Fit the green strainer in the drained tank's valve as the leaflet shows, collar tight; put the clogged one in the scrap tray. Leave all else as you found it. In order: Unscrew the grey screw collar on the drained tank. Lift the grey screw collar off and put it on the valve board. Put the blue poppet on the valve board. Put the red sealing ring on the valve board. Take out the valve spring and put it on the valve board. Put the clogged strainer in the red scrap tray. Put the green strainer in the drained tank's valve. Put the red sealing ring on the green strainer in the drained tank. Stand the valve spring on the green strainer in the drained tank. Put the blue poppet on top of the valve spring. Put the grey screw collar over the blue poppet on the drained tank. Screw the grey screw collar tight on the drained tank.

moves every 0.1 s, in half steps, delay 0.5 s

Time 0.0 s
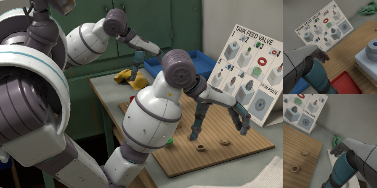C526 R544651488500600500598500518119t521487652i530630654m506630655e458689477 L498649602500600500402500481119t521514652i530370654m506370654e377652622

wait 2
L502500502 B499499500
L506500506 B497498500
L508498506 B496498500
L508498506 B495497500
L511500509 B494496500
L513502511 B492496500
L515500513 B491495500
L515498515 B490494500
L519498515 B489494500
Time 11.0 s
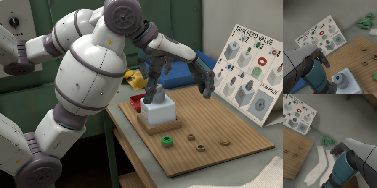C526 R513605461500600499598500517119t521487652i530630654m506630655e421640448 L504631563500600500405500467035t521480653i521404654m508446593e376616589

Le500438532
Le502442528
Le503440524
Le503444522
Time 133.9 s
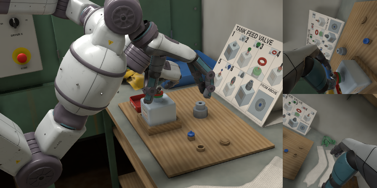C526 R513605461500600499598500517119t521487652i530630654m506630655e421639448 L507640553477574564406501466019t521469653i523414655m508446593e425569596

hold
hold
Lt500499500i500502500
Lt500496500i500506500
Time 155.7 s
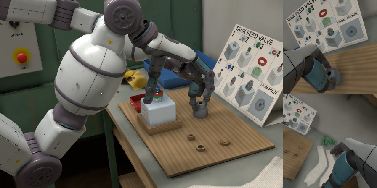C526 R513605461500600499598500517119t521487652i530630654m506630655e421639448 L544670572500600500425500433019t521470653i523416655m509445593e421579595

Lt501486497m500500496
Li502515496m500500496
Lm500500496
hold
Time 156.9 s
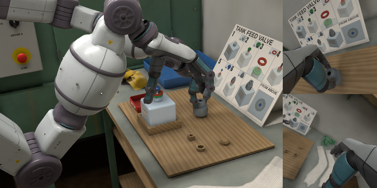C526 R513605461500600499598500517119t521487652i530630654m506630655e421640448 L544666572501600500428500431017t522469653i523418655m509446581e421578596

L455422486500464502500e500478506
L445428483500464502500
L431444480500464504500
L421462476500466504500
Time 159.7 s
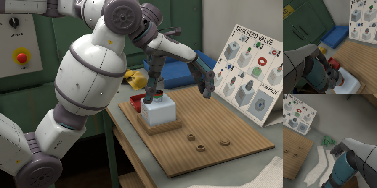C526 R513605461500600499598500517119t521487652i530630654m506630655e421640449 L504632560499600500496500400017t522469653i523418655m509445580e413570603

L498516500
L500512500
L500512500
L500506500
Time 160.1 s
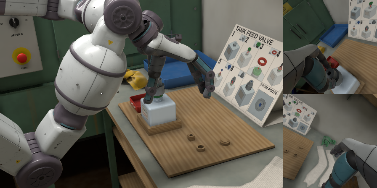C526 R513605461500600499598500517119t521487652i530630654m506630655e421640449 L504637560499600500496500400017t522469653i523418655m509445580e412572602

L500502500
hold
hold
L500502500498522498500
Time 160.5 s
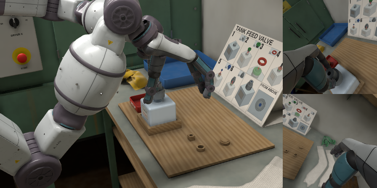C526 R513605461500600499598500517119t521487652i530630654m506630655e421639448 L503641560499600501496501400017t522469653i523418655m509445580e412572602

L500502500498546498500
L500502502498568498500
L500502500498582498500e426458538
L502502500498592498500
L502502500496598498500
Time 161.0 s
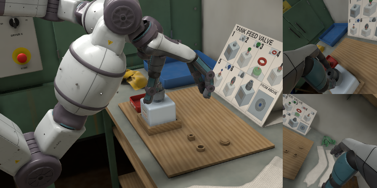C526 R513605461500600499598500517119t521487652i530630654m506630655e421639448 L504641560499600501494501400017t522469653i523417655m509445580e412573601

L500502500496598498500
L500502498496596498500
L500502498496586498500e445464515
L500502498494576498500
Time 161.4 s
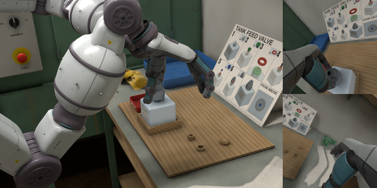C526 R513605461500600499598500518119t521487652i530630654m506630655e421639448 L504641561500600501445501417017t522469653i523417655m509445580e402567607

L500502498494568500500
L500502498496562500500
L500502498496558500500e500482502
L500502498496556500500
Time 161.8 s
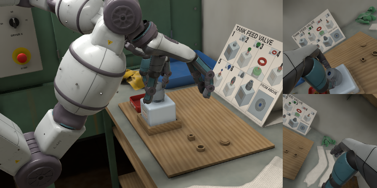C526 R513605461500600499598500517119t521487652i530630654m506630655e421639448 L504641561500600502404500473017t522469653i523417655m509445580e385560613

L500502498498554500500
L500502498498554500500
L500502498498554500500
L502500498498556500500
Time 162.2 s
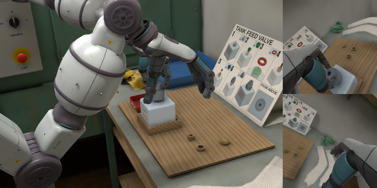C526 R513605461500600499598500517119t521487652i530630654m506630655e421640448 L504641560500600501402500521017t521469653i523417655m509445580e380555614

L502500498498564502500e538534490
L500502498498572502500t500490498i502512497m500499499
L500502498498564502500t500496499i501505499m500500499
L500500498500546502500t500501500i500499500m500501500
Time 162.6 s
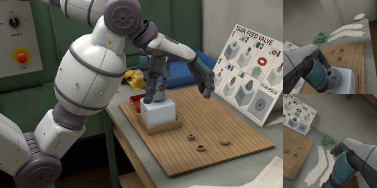C526 R513605461500600499598500517119t521487652i530630654m506630655e421639448 L504641560501600501419500558017t521469653i523417655m509445580e382553614

L500500498500526502500m500501501
Li500499500
Lt499500500i500499500
L500502500500496502500t499502500i499497500
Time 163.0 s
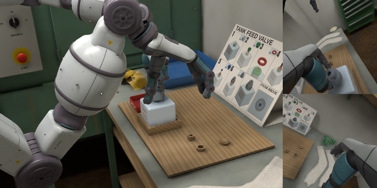C526 R513605461500600499598500517119t521487652i530630654m506630655e421640449 L504642560501600500455501589018t521469653i523418655m509444579e389559612

L500502500500480502500t500506500i499493500m500500503
L500502500500458500500t500509500i499491500m500500507
L498500502502444500500m500500507
L498498502502436500500t500502500i500497500m499500508
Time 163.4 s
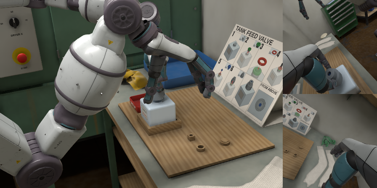C526 R513605461500600499598500517119t521487652i530630654m506630655e421640449 L504642560500600499470501595020t522471653i523416655m509445580e394561611

L500498502500434498500t500499500m499500506
L500498502500438498500t500498500m500500505
L500500500500442498500e474482505
L500498500500442498500
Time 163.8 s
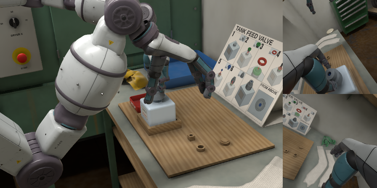C526 R514605461500600499598500517119t521487652i530630654m506630655e421640449 L504642560499600500451500587031t521478653i522408655m509445585e391560612

L500498500500442498500
L498500500502444500500
L500500500502444500500
L502500500502442498500
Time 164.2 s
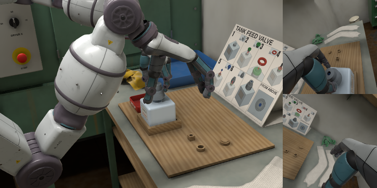C526 R513605461500600499598500517119t521487652i530630654m506630655e421640449 L504642560499600500417499556032t521478653i522406655m509446592e383557614

L502500500502436498500
L500498500502426500500
L500498502504418500500
L502498500504408500500
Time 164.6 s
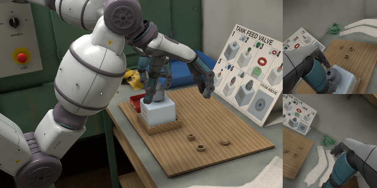C526 R513605461500600499598500517119t521487652i530630654m506630655e421640448 L504642560499600499402499517031t521478653i522406655m509446593e379556614

L500500500504396502500
L500500500504392502500e600550463
L502500500504392502500
L502498498506400504500
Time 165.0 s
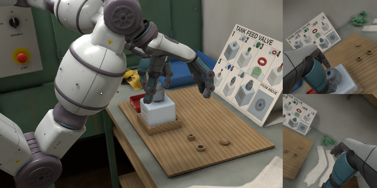C526 R513605461500600499598500517119t521487652i530630654m506630655e421640448 L504642560500600498405499467031t521478653i522406655m509446593e382559614

L500500496504414504500e582542456
L498500498504434504500e562518467
L500498500504452504500e547502477
L500498500504474504500
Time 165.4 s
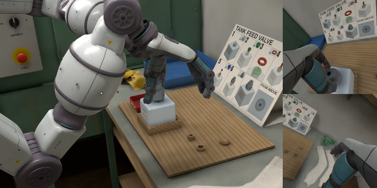C526 R513605461500600499598500517119t521487652i530630654m506630655e421640448 L504642561501600498454499411031t521478653i522406655m509446593e397569608

hold
hold
L500500500500500500500
hold
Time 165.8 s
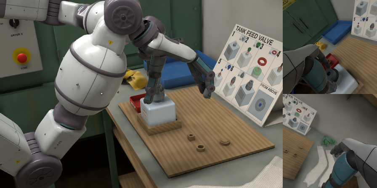C526 R514605461500600499598500517119t521487652i530630654m506630655e421640448 L504642560501600499510499400031t521478653i522406655m509446593e412577601

Le502492502
L498500498t500499500i500503500
Lt500495500i500506500e502490504
Li500506500
Lt500496500i501506500
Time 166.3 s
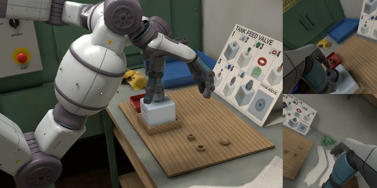C526 R513605461500600499598500517119t521487652i530630654m506630655e421639448 L504642560500600501517500401031t521478653i522406655m509446593e416577599

Lt500496500i501506500
Lt500496500i501506500
Lt500496500i501506500
Lt500496500i501506500
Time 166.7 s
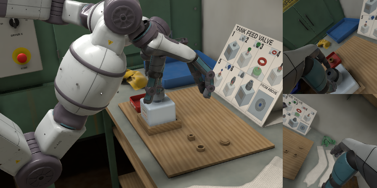C526 R513605461500600499598500517119t521487652i530630654m506630655e421640448 L503642560500600500517500401029t521476653i522409655m509446593e416575599

Lt500496499i500506498m500500499
Lt500491498i501510497m500500496
L500500500500502500500t501486497i502514496
L500500500500520500500m500500496
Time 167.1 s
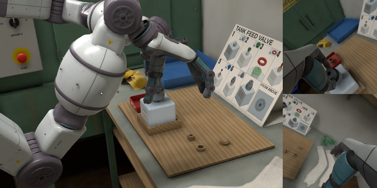C526 R513605461500600499598500517119t521487652i530630654m506630655e421640449 L503642560500600500517500401020t522471653i523416655m509446593e416575599

L502500500498542500500t501486497i502515496m500500496
L502500502498564500500m500500496
L502500502498580498500m500500496e434462538
L500502500498594498500
L502502500496604498500m500500496
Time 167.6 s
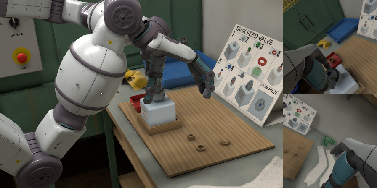C526 R513605461500600499598500517119t521487652i530630654m506630655e421640449 L503642560500600501515501401017t522469653i523419655m509445589e416575599

L502502500496610498500e398452538
L500502500496608496500m500500496
L500500498494596496500
L500502498494584498500
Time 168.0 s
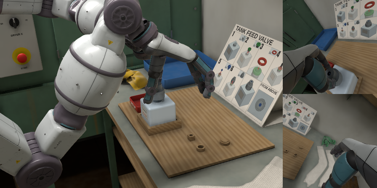C526 R513605461500600499598500517119t521487652i530630654m506630655e421640449 L504642561499600501465501407017t522469653i523418655m509445584e407569605

L502502498496576498500
L500502500496566498500e480472507
L500502500494558500500
L500502500496554500500
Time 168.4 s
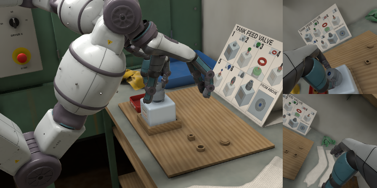C526 R513605461500600499598500517119t521487652i530630654m506630655e421639448 L504642561499600502409500460017t522469653i523418655m509445580e388560612

L500502498496554500500
L500502498498554500500
L502502500498554502500
L502502500498554502500
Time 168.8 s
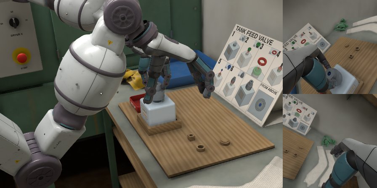C526 R513605461500600499598500517119t521487652i530630654m506630655e421640448 L504642560500600501401500512017t522469653i523418655m509445579e380555614

L500500498498556500500
L500500498500564500500e536530490
L500500498500572500500t501489498i502512497m500499500
L500500498498562502500t500496499i501505499
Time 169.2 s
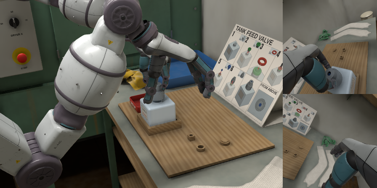C526 R513605461500600499598500517119t521487652i530630654m506630655e421640449 L504642560501600500414500550017t521469653i523419655m509445579e381553615

L502500498498546502500t500501500i500499500m500501500
L500500500500526502500m500501500
L500500500i500499500
Lt499500500i500499500
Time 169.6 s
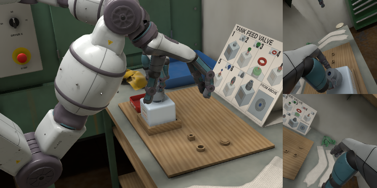C526 R513605461500600499598500517119t521487652i530630654m506630655e421640449 L504642560501600500444500583017t522469653i523419655m509445579e387557613

L500500500500498500500t500502500i500497500
L500502502502480500500t500506500i499493500m500500503
L500502502502458500500t500509500i499491500m500500507
L500500500500442500500t500506500m500502509
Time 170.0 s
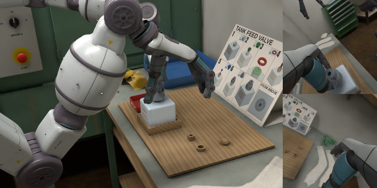C526 R514605461500600499598500517119t521487652i530630654m506630655e421640449 L504642560500600499470501595020t522471653i523417655m509445579e394561611

L498498500500434500500t499501500m500501509
L498500502500434500500t500498500m499499506e458476510
L498500502500438500500m499499504
L500500500500442498500m500499502
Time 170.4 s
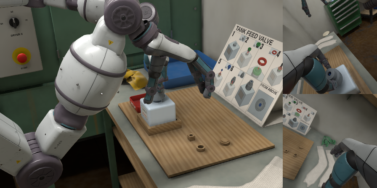C526 R514605461500600499598500517119t521487652i530630654m506630655e421640449 L504642560500600500461500592026t522475653i522412655m509446581e393561611

L500502500502444498500
L500500500502444498500
L500498500502444498500
L498498500500442500500
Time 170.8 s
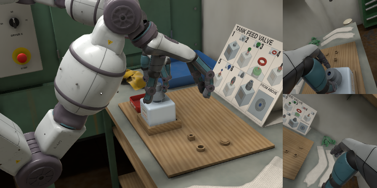C526 R513605461500600499598500517119t521487652i530630654m506630655e421640449 L504642560499600500423499564031t521478653i522407655m508446591e385557614

L500500500502442500500
L500500502502436500500
L500500502502426498500
L500498502504418498500
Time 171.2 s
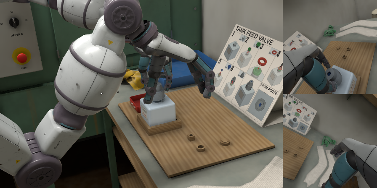C526 R513605461500600499598500517119t521487652i530630654m506630655e421639448 L504642560499600499404500527031t522477653i522407655m509446592e380555614

L500500500504408500500
L500500500504398502500e587544473
L500500498504392502500
L502498498504390504500
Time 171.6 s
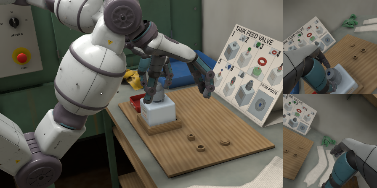C526 R513605461500600499598500517119t521487652i530630654m506630655e421639448 L504642560499600498402499482031t522477653i522407655m509446592e381558614

L500500498504400504500e596546453
L500500498506414504500
L500498500506434504500
L498502498502454504500e545514476
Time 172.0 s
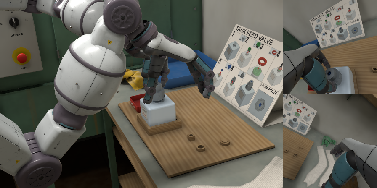C526 R513605461500600499598500517119t521487652i530630654m506630655e421640448 L504642561501600498437499422031t522477653i522407655m509446592e392565611

L500500500502474502500
L500500500502490502500
L500500500
hold
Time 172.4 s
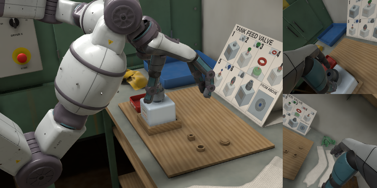C526 R514605461500600499598500517119t521487652i530630654m506630655e421639448 L504642560502600499501499400031t522477653i522407655m509446592e410575602

hold
Le502490502
L498500498t500498500i500503500
Lt500495500i501506500
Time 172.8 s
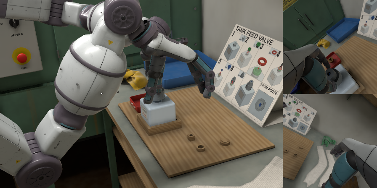C526 R513605461500600499598500517119t521487652i530630654m506630655e421640448 L503642560501600500517500402031t522477653i522407655m509446592e415577599

Lt500495500
Lt500495500i501506500e502492502
Lt500496500i500506500
Lt500496500i500506500
L500500500500502500500t499495500i500506500
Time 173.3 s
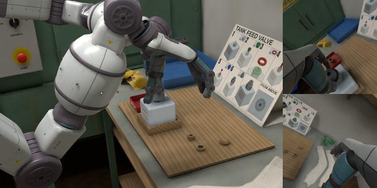C526 R513605461500600499598500517119t521487652i530630654m506630655e421639448 L504642560501600500517500401030t522477653i522408655m509446592e416576599

L500500502500520500500t500496499i501505499
L500500502500542500500t500491498i501510497m500500497
L500500502498564500500t501486496i502515495m500501496
L502500500498582500500i502514496m500500496e436462538
